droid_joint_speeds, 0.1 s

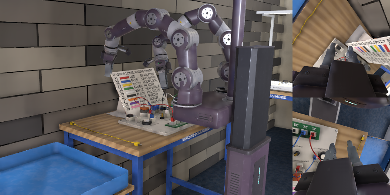R joints -34 6 23 101 -158 -61 -6, 284 52 228, -32 19 -93, -40 86 32, 32. L joints 3 7 40 62 14 51 24, 563 171 280, 35 -18 -92, 49 -80 34, 32. Torso joints 756. Base. Camera -642 1269 479, 64 -74 -20, -76 -65 1

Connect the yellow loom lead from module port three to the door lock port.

[-0.50, 0.94, -0.21, -0.83, 0.19, -0.31, 1.16, 0.66, 0.48, 0.19, -0.07, -0.21, -0.05, -0.01, -1.13, 0.23, 0.000, 0.000, 0.000, 0.00]
